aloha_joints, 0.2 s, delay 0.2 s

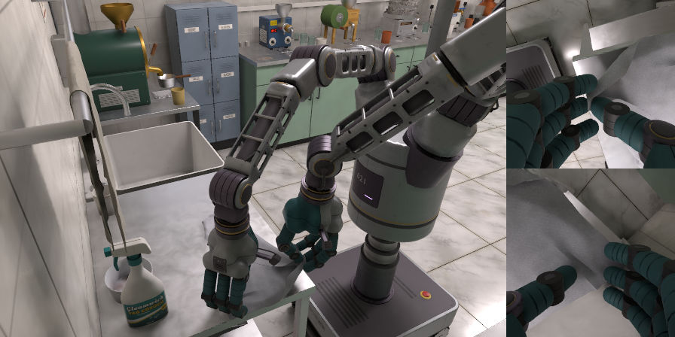R joints -29 82 -7 46 -12 62 -8, 799 231 892, 0 -1 -100, 74 67 -1, 38, tips 0 -35 232, 37 31 234, 0 31 234, -37 32 234. L joints 32 38 29 117 -51 39 -160, 588 232 949, 0 -14 -99, 97 -26 3, 0, tips 0 15 231, 37 -3 232, 0 -13 236, -37 1 232. Torso joints 176. Camera 1034 856 1695, -36 -78 -52, -91 42 0
[0.556, 0.660, 0.506, 2.033, -0.893, 0.684, -2.796, 0.00, 0.000, 0.015, 0.231, 0.037, -0.003, 0.232, 0.000, -0.013, 0.236, -0.037, 0.001, 0.232, -0.508, 1.434, -0.129, 0.811, -0.215, 1.074, -0.142, 0.19, 0.000, -0.035, 0.232, 0.037, 0.031, 0.234, 0.000, 0.031, 0.234, -0.037, 0.032, 0.234, 0.176]

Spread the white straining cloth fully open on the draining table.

[0.556, 0.662, 0.507, 2.031, -0.892, 0.686, -2.798, 0.00, 0.000, 0.006, 0.227, 0.037, -0.004, 0.232, 0.000, -0.003, 0.232, -0.037, 0.001, 0.232, -0.504, 1.444, -0.129, 0.809, -0.215, 1.063, -0.143, 0.19, 0.000, -0.035, 0.232, 0.037, 0.032, 0.235, 0.000, 0.032, 0.234, -0.037, 0.032, 0.234, 0.176]
